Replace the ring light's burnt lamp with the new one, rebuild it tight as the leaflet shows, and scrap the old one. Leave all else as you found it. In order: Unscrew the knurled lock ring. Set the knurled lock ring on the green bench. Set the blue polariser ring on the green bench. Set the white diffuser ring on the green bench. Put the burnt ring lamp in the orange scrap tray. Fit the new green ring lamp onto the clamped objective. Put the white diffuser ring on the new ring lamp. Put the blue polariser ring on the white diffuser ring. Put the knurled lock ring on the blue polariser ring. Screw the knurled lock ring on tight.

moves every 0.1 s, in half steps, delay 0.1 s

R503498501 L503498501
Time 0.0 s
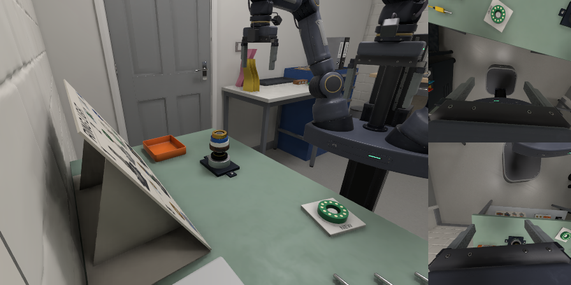C524 R538522461500600500569500427110e592466518 L596534384500600500431500573110e673465396

B503498500
B512493500
L500500500 B524486500
B535478500
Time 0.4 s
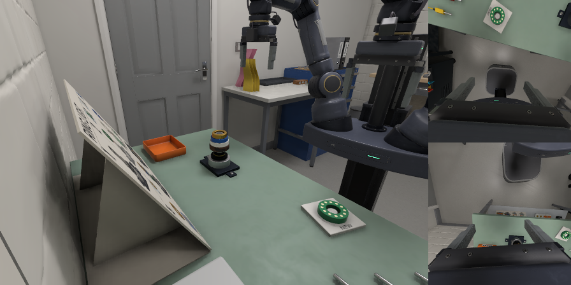C524 R536522460500600500569500427110e590466517 L594533384500600500431500573110e671465396

B545472501
B552468501
B556466501
B557466500
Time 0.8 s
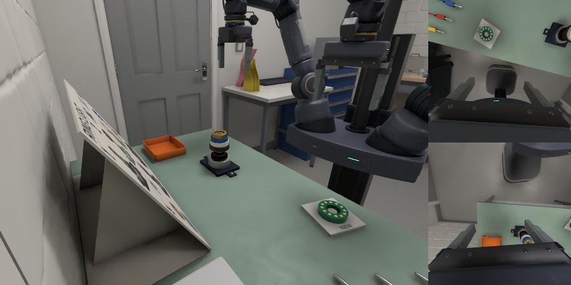C524 R514522455500600500569500428110e571466513 L572534379500600500431500572110e652465392

B554467501
B549470501
B541475501
B533480500
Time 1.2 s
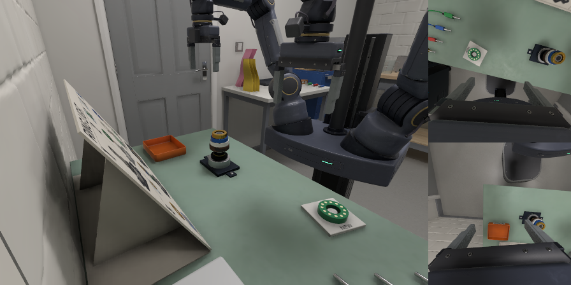C524 R487522449500600500569500428110e541466506 L545534373500600500431500572110e622465385

B521488500
hold
hold
hold
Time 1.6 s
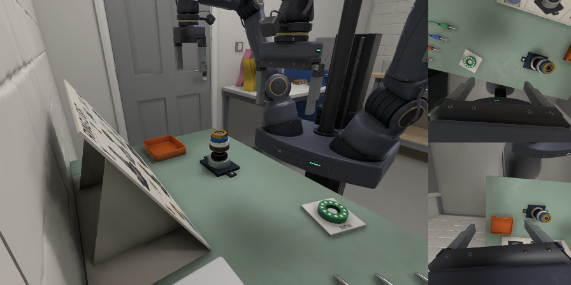C524 R481522448500600500569500428110e535466505 L539534371500600500431500572110e616465384

hold
hold
hold
hold
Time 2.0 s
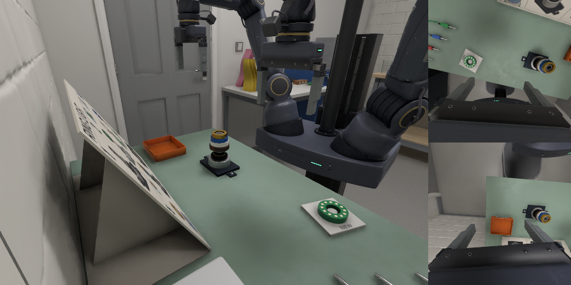C524 R481522448500600500569500428110e535466505 L539534372500600500431500572110e616465384

R504500499500500500460 L504500499500500500469
R506504491500500500460 L507506496500502500500
R513512480500500500460 L512514490500504500500
R520520465 L521520481500508500500
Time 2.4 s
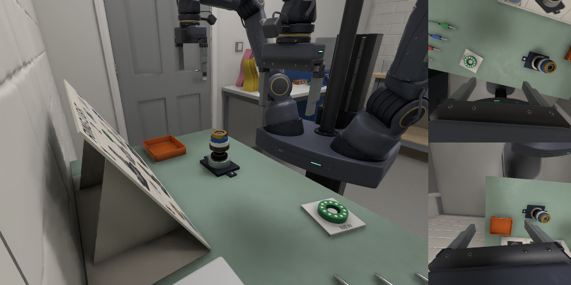C524 R482523447500600500569500428110e535466505 L540535371500600500432500573096e616465384

R524528453500500500460 L527528475500510500500
R530534443500500500469 L533534469500512500500
R532538439 L534536468500512500500
R533538438 L536536467500512500500
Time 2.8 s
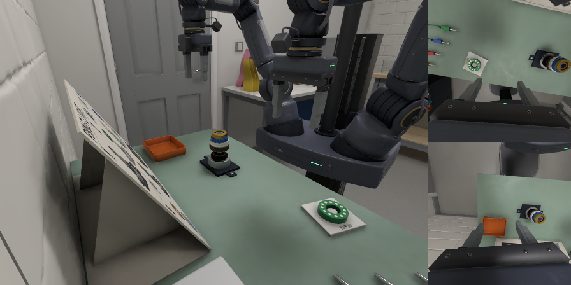C524 R486529437501600500569500428070e530467503 L545541366501600500437500578079e619465382

R532536436 L534538468500514500500
R532538436 L533540467498514501500
R531540437 L533540467498512501500
R532540436498500501500 L535540465500512500500
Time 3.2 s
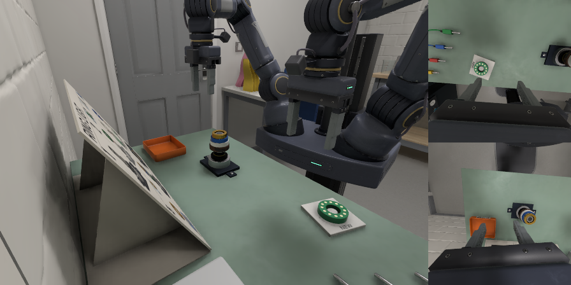C524 R493537424501600501569500428061e521470497 L551549359500600500445500583079e622465380

R532540436 L534538464500514500500
R532542436e458526451 L534538464500514500500
R532542439 L533536467500514500500
R528538441 L533534469500512500500
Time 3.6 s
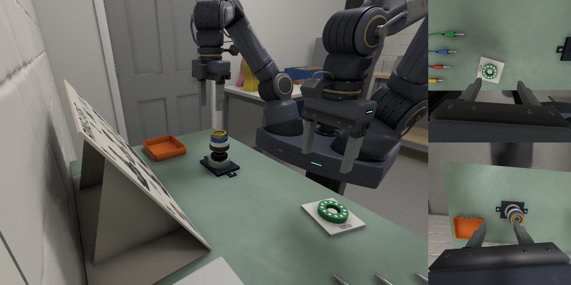C524 R500547409500600500569500428061e511476485 L559558351500600500454500589079e625467377

R525532446 L529532472500512500500
R520524461 L522524479500508500500
R514518474 L516518487500506500500
R508508487 L508508495
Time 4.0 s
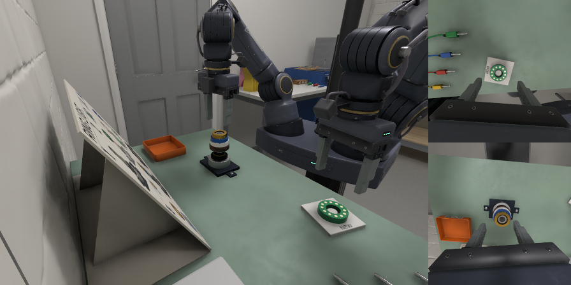C524 R503552400500600500569500428061e508479478 L563563346501600500459500591079e625467375

hold
hold
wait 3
R502498503 L502498503
hold
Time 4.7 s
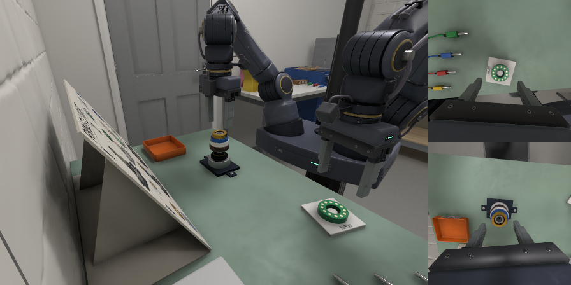C524 R504553399500600500569500428061e508479476 L564564345501600500460500592079e625467375

hold
R501498502 L501498502
hold
R501500502
R501506502
R502512503
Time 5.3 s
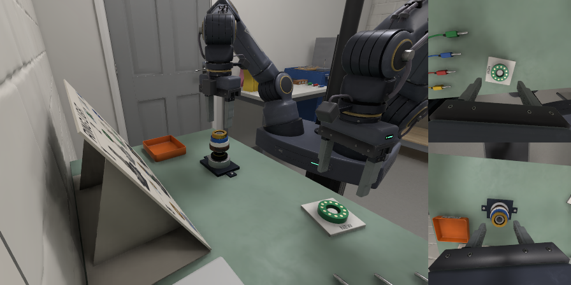C524 R504553399500600500569500428061e508479476 L564564346501600500460500592079e626467375

R502518503
R503522505
R503524505
R503524505
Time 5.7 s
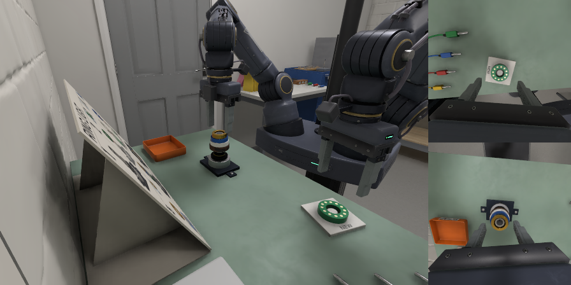C524 R504557400500600500569500428061e507480476 L564564346501600500460500592079e626467375

R504520502
R504516502
hold
hold
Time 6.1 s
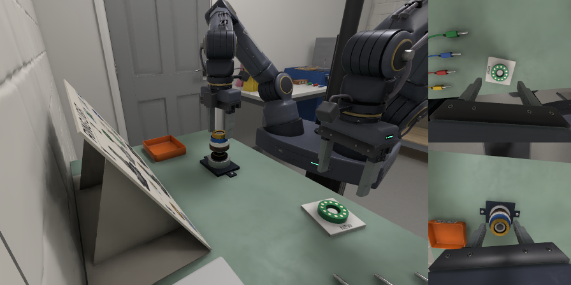C524 R505562400500600500569500428061e507481476 L564564346501600500460500592079e626467375

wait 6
R501500502500502500489
R500500500
hold
hold
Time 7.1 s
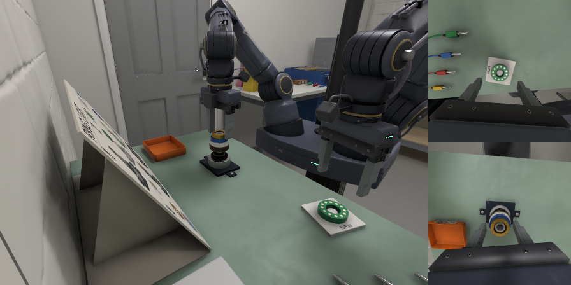C524 R505562400500600500568500427052e507481475 L564564346501600500460500592079e626467375

R501500502
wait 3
R501498502500500500494
hold
R501498502500500500494
hold
R501500502500500500494
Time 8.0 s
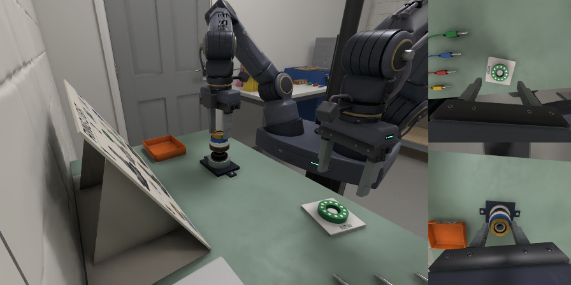C524 R504562400500600500568500427044e506481475 L564564346501600500460500592079e626467375

hold
hold
R501498502500500500494
R501498502501500502494
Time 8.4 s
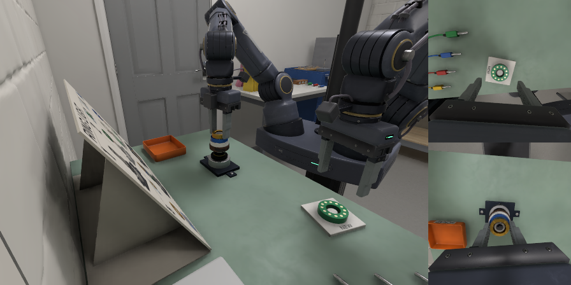C524 R505562400500600500568500427042e506481475 L564564346500600500460500592079e626467375

hold
R501498502500500500494
hold
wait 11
R501498502500492500500
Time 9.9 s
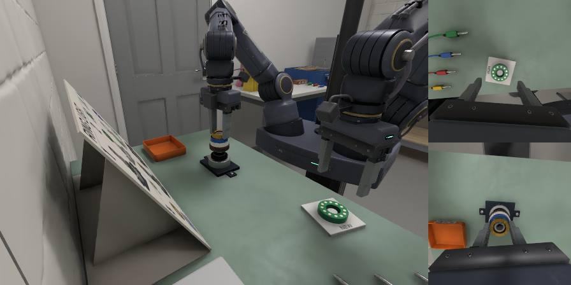C524 R505562400500600500568500427041e506481475 L564564346501600500460500592079e626467375

R501498502500480500500
R501498502500470500500
R501498502500466500500
R501498502500466500500
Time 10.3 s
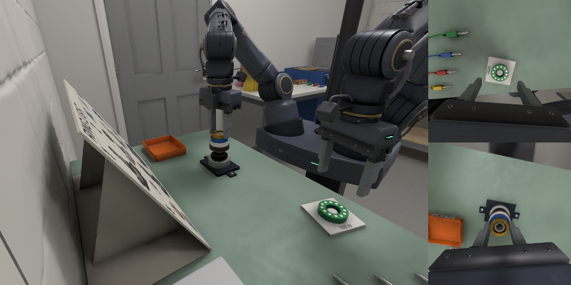C524 R505562400500600500578500437041e506481475 L564564346500600500460500592079e626467375

R501498502500466500500
R501498502500466500500
R501498502500466500500
R501498502500466500500
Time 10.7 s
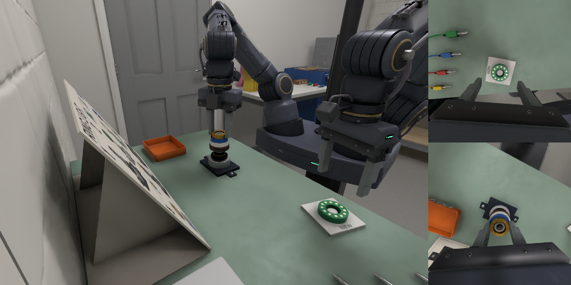C524 R505562400500600500591500457041e505482475 L564564346500600500460500592079e626467375

R502498503500468500500
R502498503500468500500
R501498502500468500500
R501498502500468500500
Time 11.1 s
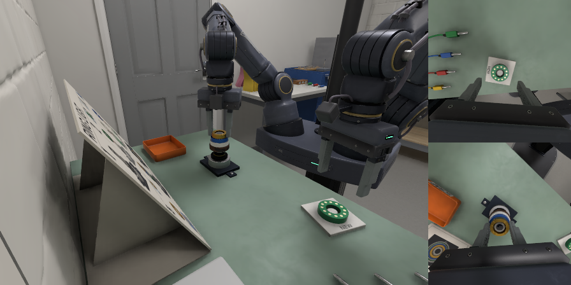C524 R504562400500600500598500479041e504483476 L564564346501600500460500592079e626467375

R501498502500466500500
R501498502500466500500
R501498502500468500500
R501498502500468500500
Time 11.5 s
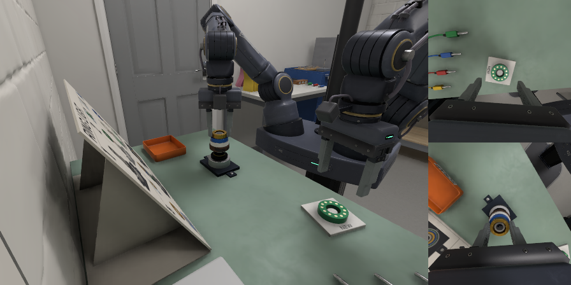C524 R504562400500600500600500506041e502485476 L564564346500600500460500592079e626467375

R501498502500468500500
R501498502500474500500
hold
hold
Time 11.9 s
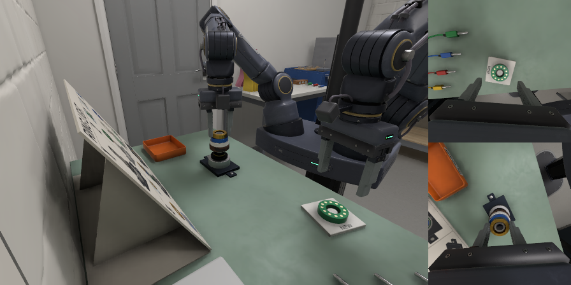C524 R504562400500600500597500523041e501486476 L564564346501600500460500592079e626467375

hold
R502498503500482500500
R501498502500452500500
R501498502500428500500
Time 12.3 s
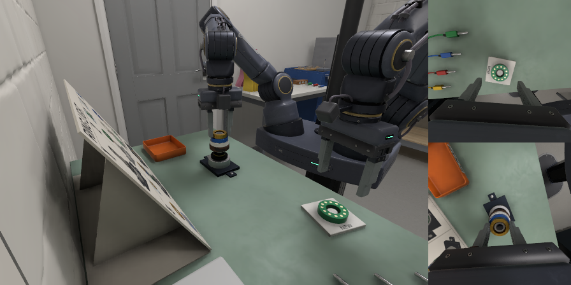C524 R504562400500600500595500531041e501486476 L564564346501600500460500592079e626467375

R501498502500420500500
R501498502500418500500
R501498502500416500500
R501498502500418500500
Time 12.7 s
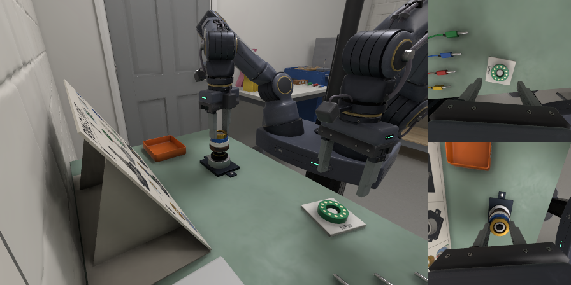C524 R504562400500600500563500577041e499489477 L564564346500600500460500592079e626467375

R502498503502420499500
R502498503502420499500
R502498503502416499500
R501498502502418499500
